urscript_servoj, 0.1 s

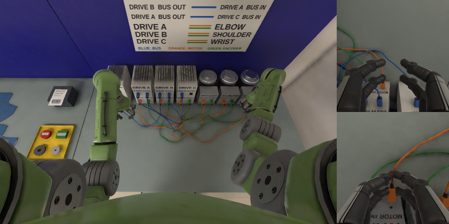R joints 30 20 34 37 140 116 20, 518 -458 896, -6 0 -100, -2 100 0, 0, tips 19 -2 146, 18 6 148, -18 10 145, -18 -13 145. L joints 3 -37 83 64 54 -139 -39, 432 213 996, 2 0 -100, 0 100 0, 28, tips 19 22 146, 18 -22 146, -18 -22 147, -18 23 147. Torso joints 819. Base. Head 0 62. Camera 98 -1 1646, 47 0 -88, 0 -100 0
servoj([0.5222, 0.3477, 0.6008, 0.6441, 2.4385, 2.0208, 0.3539]) # right
rq_move(255) # right
set_thumb([0.019, -0.002, 0.146]) # right
set_index([0.018, 0.006, 0.148]) # right
set_middle([-0.018, 0.010, 0.145]) # right
set_ring([-0.018, -0.013, 0.145]) # right
servoj([0.0476, -0.6416, 1.4443, 1.1121, 0.9346, -2.4298, -0.6869]) # left
rq_move(198) # left
set_thumb([0.019, 0.022, 0.146]) # left
set_index([0.018, -0.022, 0.146]) # left
set_middle([-0.018, -0.022, 0.147]) # left
set_ring([-0.018, 0.023, 0.147]) # left
set_torso([0.819])
set_base([0.000, 0.000, 0.0000])
set_head([0.0021, 1.0801])

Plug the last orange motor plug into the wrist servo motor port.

servoj([0.5175, 0.3846, 0.5665, 0.6251, 2.4520, 1.9950, 0.3722]) # right
set_thumb([0.018, 0.029, 0.123]) # right
set_index([0.018, -0.039, 0.110]) # right
set_middle([-0.018, -0.030, 0.116]) # right
set_ring([-0.018, 0.029, 0.117]) # right
servoj([0.0477, -0.6429, 1.4447, 1.1133, 0.9347, -2.4299, -0.6870]) # left
set_middle([-0.018, -0.023, 0.146]) # left
set_ring([-0.018, 0.023, 0.146]) # left
